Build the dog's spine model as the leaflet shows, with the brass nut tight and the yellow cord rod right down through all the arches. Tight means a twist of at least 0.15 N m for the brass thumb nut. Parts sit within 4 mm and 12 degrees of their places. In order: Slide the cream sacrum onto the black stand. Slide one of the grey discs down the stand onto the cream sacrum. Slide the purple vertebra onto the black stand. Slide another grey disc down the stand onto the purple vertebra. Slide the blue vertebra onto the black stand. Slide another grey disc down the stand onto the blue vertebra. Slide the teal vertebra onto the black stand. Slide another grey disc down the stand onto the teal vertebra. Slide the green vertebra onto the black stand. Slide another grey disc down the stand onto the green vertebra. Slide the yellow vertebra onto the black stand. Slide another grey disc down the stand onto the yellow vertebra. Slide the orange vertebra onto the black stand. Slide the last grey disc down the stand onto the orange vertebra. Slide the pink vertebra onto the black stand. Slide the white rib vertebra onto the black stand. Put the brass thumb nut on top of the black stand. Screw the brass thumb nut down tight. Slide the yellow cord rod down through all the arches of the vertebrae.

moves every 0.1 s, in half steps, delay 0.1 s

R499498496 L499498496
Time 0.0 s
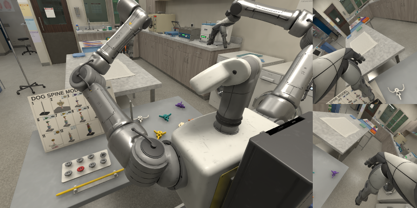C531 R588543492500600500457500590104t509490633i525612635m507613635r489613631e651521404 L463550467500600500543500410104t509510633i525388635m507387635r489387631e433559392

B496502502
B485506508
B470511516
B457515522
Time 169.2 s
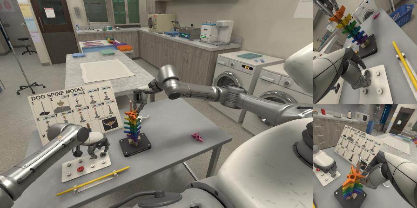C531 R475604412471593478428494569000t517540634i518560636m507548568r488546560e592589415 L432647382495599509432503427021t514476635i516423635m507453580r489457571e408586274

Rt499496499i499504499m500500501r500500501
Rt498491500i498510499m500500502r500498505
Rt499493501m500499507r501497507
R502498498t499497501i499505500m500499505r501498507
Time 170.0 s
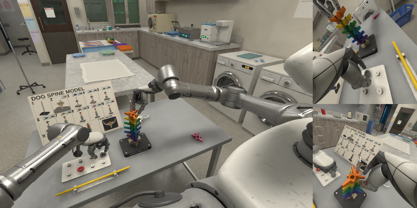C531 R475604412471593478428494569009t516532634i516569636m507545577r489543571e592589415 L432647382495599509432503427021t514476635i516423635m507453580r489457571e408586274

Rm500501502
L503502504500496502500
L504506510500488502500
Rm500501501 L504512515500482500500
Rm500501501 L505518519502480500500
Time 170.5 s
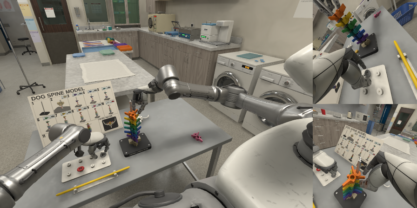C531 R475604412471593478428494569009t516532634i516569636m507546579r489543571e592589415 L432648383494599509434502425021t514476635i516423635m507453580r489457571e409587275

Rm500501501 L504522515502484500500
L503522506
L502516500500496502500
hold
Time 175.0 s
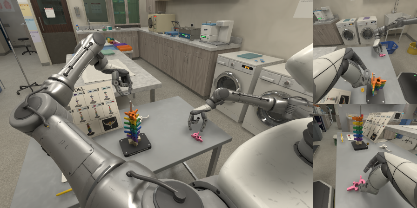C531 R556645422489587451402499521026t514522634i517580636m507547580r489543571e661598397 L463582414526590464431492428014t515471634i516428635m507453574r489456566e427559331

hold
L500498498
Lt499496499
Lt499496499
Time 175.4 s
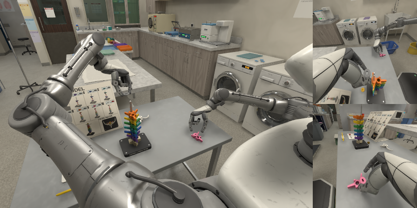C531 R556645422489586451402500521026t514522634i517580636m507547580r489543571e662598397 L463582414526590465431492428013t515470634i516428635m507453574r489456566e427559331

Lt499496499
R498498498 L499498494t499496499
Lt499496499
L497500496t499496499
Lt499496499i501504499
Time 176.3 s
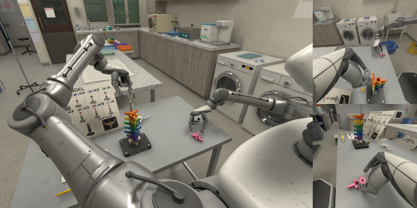C531 R556645422489586451402500521026t514522634i517580636m507547580r489543571e661598397 L463582413526590465431492428013t515470634i517429635m506453574r489456566e426559331

L522502474t499496499
L519506479500498498500t499496499
L510510488t499496500
L503514495t499496500
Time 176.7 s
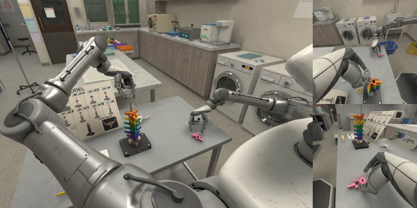C531 R556645422489586451402500521026t514522634i517580636m507547580r489543571e661598397 L468583409527590465431492428013t515471634i517429635m506453574r489456566e423562327

L502514498t499496499
L500516498t499496499i500504500
L499520496t499496499
L499522496t499496499
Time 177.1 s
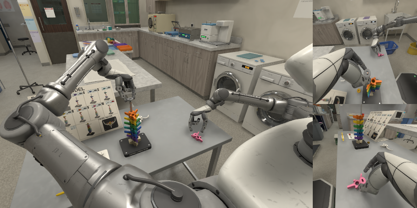C531 R556645422489586451402500521026t514522634i517580636m507547580r489543571e661598397 L468587409527589464431492428013t515470634i516428636m506453574r489456566e423564327

L499520496t499496499
L502516498t499496499
L502510498t499497499
Lt499497499
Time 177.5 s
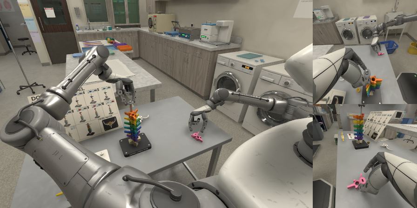C531 R556645422489586451402500521026t514522634i517580636m507547580r489543571e661598397 L468591409527589465431492428013t515470634i516428636m506453574r489456566e423566326

Lt499496499
Lt499496499
L499500496t499496500
L499514496t499496500
L499530496t499496499e500510500
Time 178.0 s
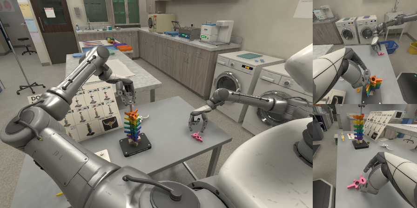C531 R556645422489586451402500521026t514522634i517580636m507547580r489543571e661598397 L468592409527589465431492428013t515471635i516428636m506453574r489456566e423567326

L500536498t499496499
L500532498t499496499
L501526496t499497499
L501518496t499497499i500503499
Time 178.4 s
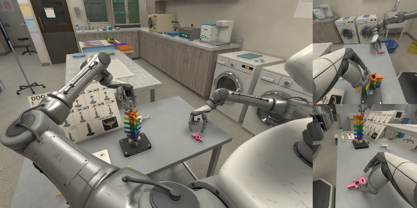C531 R556645422489586451402500521026t514522634i517580636m507547580r489543571e661598397 L468598409527589464431492428013t515470634i516428636m506453574r489456566e422569325

L500508498t500499500i500501500
Lt500501500i500499500
hold
Lt500501500i500499500
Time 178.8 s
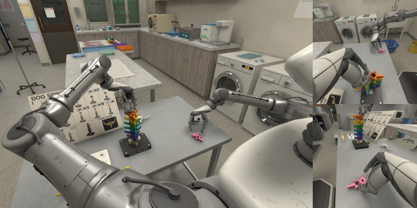C531 R556645422489586451402500521026t514522634i517580636m507547580r489543571e661598398 L468601409527589465431492428015t515471634i516427636m506453574r489456566e422570325

Lt500501500i500499500
Lt500503500i500497500
Li500497500m500500501r500500501
Lm500500502r500501503
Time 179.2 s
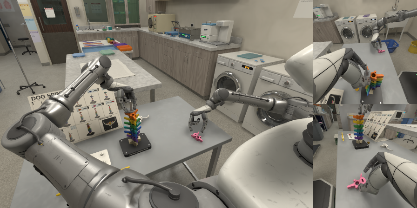C531 R556645422489586451402500521026t514522634i517580636m507547580r489543571e661598397 L468601409527589465431492428017t515473634i517426636m506453574r489456566e422570325

Lm500500502r500501504
Lm500500502
Lm500500502r500500502
Lm500500502
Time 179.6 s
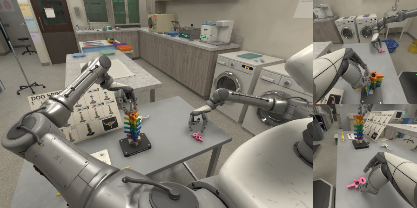C531 R556645422489586451402500521026t514522634i517580636m507547580r489543571e661598397 L468601409527589465431492428020t514474634i517423636m507453577r489457570e422570325

Lm500500502r500500501
Li500501500m500500502
R500500498
R500512498
R497524496
R497530496
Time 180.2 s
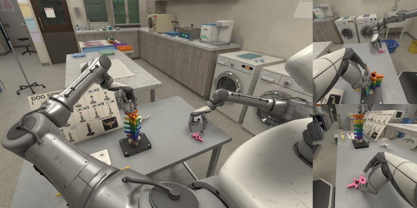C531 R556647422489586451402500521026t514522634i517580636m507547580r489543571e661599397 L468601409527589465431492428020t514474634i517424636m507453579r489457571e422570325

R498528498
R500526498
R500520498
R502512498
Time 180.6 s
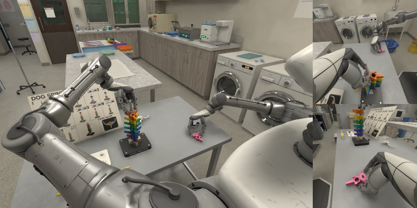C531 R556653422489586451402500521026t514522634i517580636m507547580r489543571e660602397 L468601409527589465431492428019t514474634i517424636m507453580r489457571e422570325

hold
hold
Rt500501500i499498500
Rt501505500i500494500
Rt501508501i500491500
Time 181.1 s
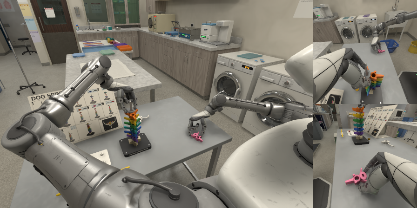C531 R556655422489586451402500521025t514522634i516579636m507547580r489543571e660603396 L468601409527589465431492428019t514474634i517424636m507453580r489457571e422570325

Rt501510501i500489500
Rt502509500i500494500
Rt500501500
Rt500504498i501494498m500500499r500500499
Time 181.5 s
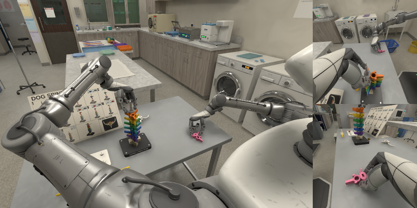C531 R556654422489586451402500521012t515530635i516571636m507547580r489543571e660603396 L468601409527589465431492428019t514474634i517424636m507453580r489457571e422570325

Rt500504498m500500497r500500497
Rt501506499i501493499m500500497
Rm500500497r500500497
R500496498m500500497r500501498
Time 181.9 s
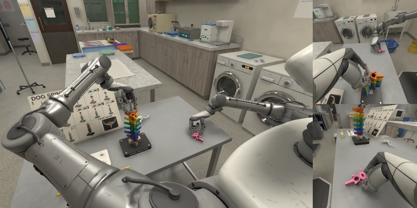C531 R556655422489586451402500521012t515530634i517569636m507547577r489544568e660603396 L468601409527589465431492428019t514474634i517424636m507453580r489457571e422570325

R500486498r500501498
R500476498
R500472498
R500474498e497484509
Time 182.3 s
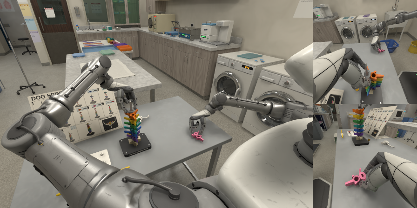C531 R556652422489586451402500521012t515530635i517569636m507547575r489545566e660602397 L468601409527589465431492428019t514474634i517424636m507453580r489457571e422570325

R500482498
hold
hold
hold
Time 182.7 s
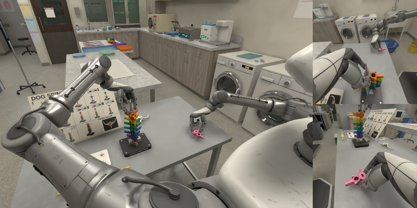C531 R556649422489587451402500521012t515530635i517569636m507547575r489545566e661600397 L468601409527589465431492428019t514474634i517424636m507453580r489457571e422570325

R500476498 L500480498
R493452497 L496462501
R473432494500502500500 L478460512
R448420490 L458472517
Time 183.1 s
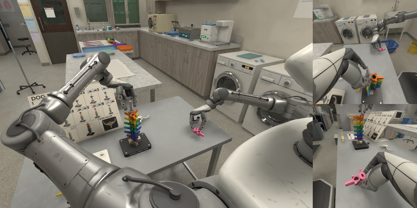C531 R553641422489587451402500522012t515530635i517569636m507547575r489545566e660596399 L466595410527590465431492428019t514474634i517424636m507453580r489457571e423567327

R431416489498504500500 L440484493
R425416488 L431496458t500501500i500500499
R421414484500504500500 L427512437502490500500
R420414482500504500500 L433526434502480500500e454514416
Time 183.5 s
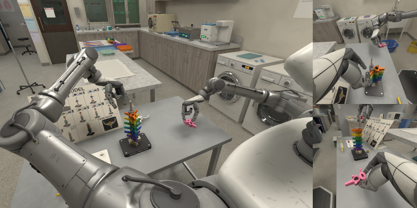C531 R540625420488586450403500524012t515530635i517569636m507547575r489545566e653593404 L454594407528590465432493427020t514475634i517424635m507453580r489457571e421566324

R423416484498504500500 L444540440502472498500e458516412
R425418486498504500500 L456548450502466498500
R425418488 L461554456502464498500
R425416488500504502500 L463552455502464498500
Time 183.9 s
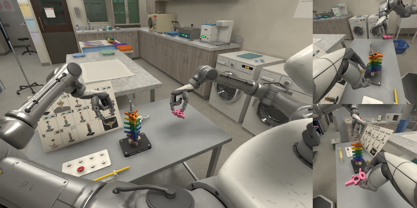C531 R524608417487586450404501527012t515530635i517569636m507547575r489545566e639587412 L443603395535590473450494414020t514475634i517424635m507453580r489457571e412570304

R425416486500506502500 L462552453501464496500
R425418486e423454522 L462552453501464496500
R423420486498504500500 L462552453504464497500
R421422488 L462552453504464497500
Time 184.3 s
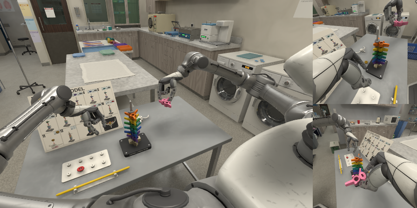C531 R505589414486585450404501529012t515530635i517569636m507547575r489545566e619575418 L434616385544589487477497403020t514475634i517424635m507453580r489457571e407573280

R414436493498504502500 L464552453502464498500
R405454499500506502500 L464552455502464498500
R398480506500506500500 L464552455502464498500
R400498510 L464552455502464498500
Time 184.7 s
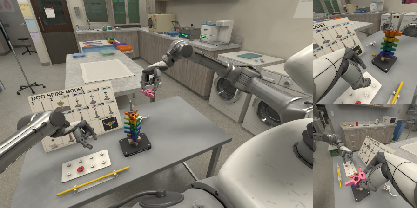C531 R487579414485585449405502532012t515530635i517569636m507547575r489545566e604570419 L427626377547588498500498400020t514475634i517424635m507453580r489457571e407572267

R421506511500504502500 L464552455502462498500
R447504508 L464552455502462498500
R476502504 L466550453502464500500
L468550454504466499500
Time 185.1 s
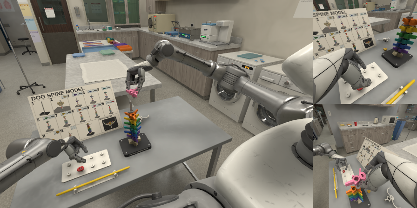C531 R471580415484585449406502533012t515530635i517569636m507547575r489545566e586567417 L418639367547587514530499405020t514475634i517424635m507453580r489457571e409568251

L476544463504470499500
L481532473502478500500
L492518485500488500500e501508494
hold
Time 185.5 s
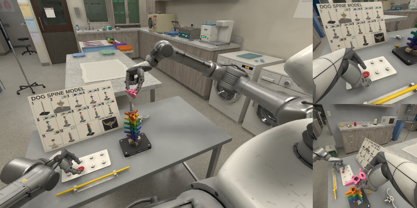C531 R471580415483585449406502534012t515530635i517569636m507547575r489545566e586568417 L413646362545587523545500411020t514475634i517424635m507453580r489457571e410569246

hold
hold
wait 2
R504498499
R506498499 L506496499
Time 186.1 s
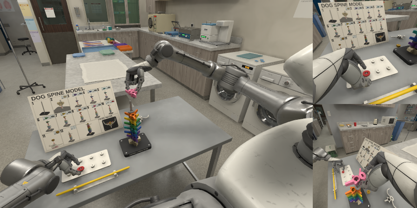C531 R471580415483585450406501534012t515530635i517569636m507547575r489545566e586568417 L413646362545587523546500411020t514475634i517424635m507453580r489457571e410569246

hold
hold
R504498499 L502498500
hold
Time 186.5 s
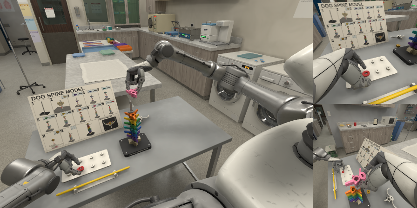C531 R472580416483585450406501534012t515530635i517569636m507547575r489545566e586568417 L413646362544587523546500411020t514475634i517424635m507453580r489457571e410569246

R501500492
R494502477
R493506469
R493510471500502500500
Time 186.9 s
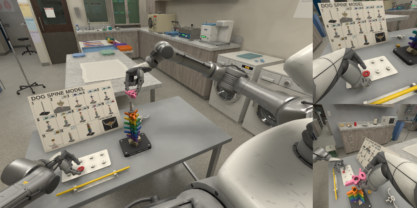C531 R470581412483585449406502534012t515530635i517569636m507547575r489545566e586568417 L413646362545587523546500411020t514475634i517424635m507453580r489457571e410569246

R497516482
R501520492498500500500
R504522499
R504522499 L504498499
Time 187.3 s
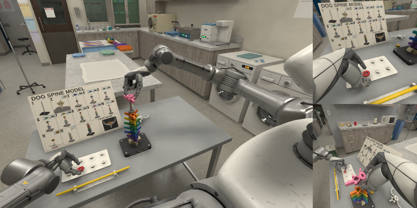C531 R469584410483584449406502534012t515530635i517569636m507547575r489545566e586571417 L413646362544587523546500411020t514475634i517424635m507453580r489457571e410569246

R502520498e502504500
R502518498e498502500
R504512499e494508499
hold
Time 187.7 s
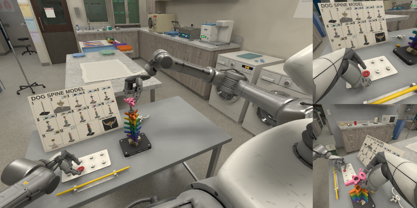C531 R469589410483584449406502534012t515530635i517569636m507547575r489545566e587572417 L413646362545587523546500411020t514475634i517424635m507453580r489457571e410569246

hold
hold
hold
R504514497 L499504506500498500500
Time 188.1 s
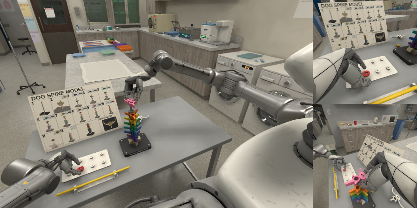C531 R469590410483584449406502534011t515530635i517569636m507547575r489545566e587573417 L413646362545587523546500411020t514475634i517424635m507453580r489457571e410569246

R504530497 L496512513500496500500
R502536500 L497518517500496500500
R502534500 L496520515502496502500
R504524497 L499520508
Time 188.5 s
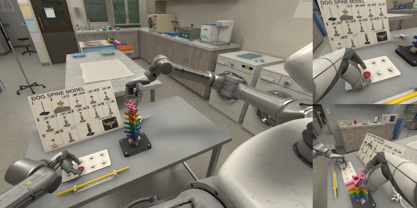C531 R469596410483584449406502534011t515530635i517569636m507547575r489545566e587577416 L412649365544587524548500412020t514475634i517424635m507453580r489457571e410573247

R504516497 L502518500500498500500
L504510499
R502502500
hold
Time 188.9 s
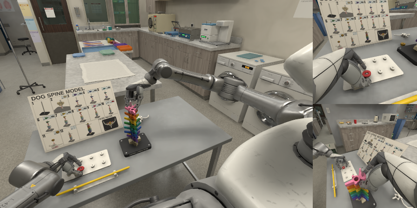C531 R469599410483584449406502534011t515530635i517569636m507547574r489545566e588579416 L412653366544586524548500413020t514475634i517424635m507453580r489457571e410577248

Rt501504499i500496499m500500499 Lt500498500
Rt500501500i500499500m500500499 Lt501494500i499503500
Rt500499500i500501500m500500501 Lt501491500i499507500
Rm500500501 Lt502490500i500510500
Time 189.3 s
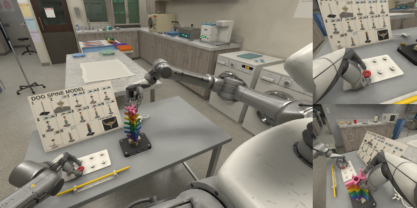C531 R469599410483584449406502534013t515529635i517569636m507547574r489545566e588579416 L412653366544586524549500413014t515470634i516426635m507453580r489457571e410577248

Rt500499500i500501500 Lt501496500i501509500
Rt500499500i500501500 Lt500498499i500500499
Rt500497500i500503500 Li500499499m500500498r500500498
Rt499495499i500507499m500500501r500500502 Lt501494498i500502499m500500497r500500497
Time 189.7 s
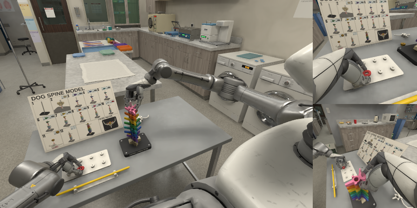C531 R469599410483584449406502534015t515528635i517570636m507547575r489545566e588579416 L412653365544586524549500413010t515469635i517431635m507453580r489457571e410577248

Rt499493499i500509499m500500502r500499503 Lt501494499i500503500m500500497r500500497
Rm500500502r500499504 Lm500500497r500499498
Rt500498500m500500504r500499503 Lr500499498
Ri499500500r500500502
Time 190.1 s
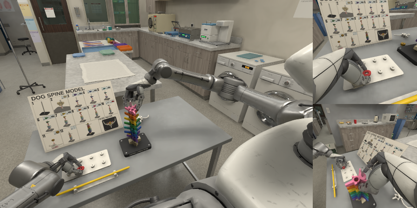C531 R469599410483584449406502534026t514521634i517580635m507547577r489543569e588579416 L412653365544586524549500413009t516468634i516431635m507453576r489456567e410577248

Rt500501500 Li500503499
Rr500500501
L502496500
L502486500
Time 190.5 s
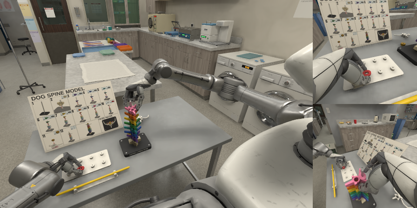C531 R469599410483584449406502534025t514522634i516579635m507547580r489543571e588579416 L412653365544586524548500413009t515468634i516431635m507453575r489456566e410577248

L504476497
L504472497
L504474499
L502482500
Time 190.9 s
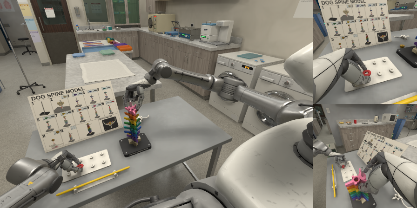C531 R469599410483584449406502534025t514522634i516579635m507547580r489543571e588579416 L412648365544586524549500413009t516467634i516431635m507453575r489456566e410574248

hold
hold
hold
R504478499 L504478499
R507458505 L509456503
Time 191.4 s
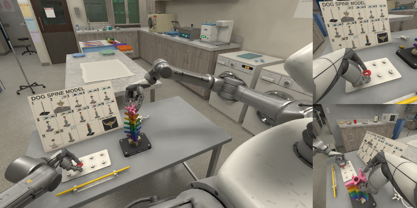C531 R469599410483584449406502534025t514522634i516579635m507547580r489543571e588578416 L412647365544586524549500413009t516467634i516431635m507453575r489456566e410572247

R518456534502502500500 L525432514
R528474562502504498500t500498500i500502500 L540420524500502502500
R526508573502516498500t499495500i500505500 L550414533
R516542564502530498500t498492500i500508500 L552412536
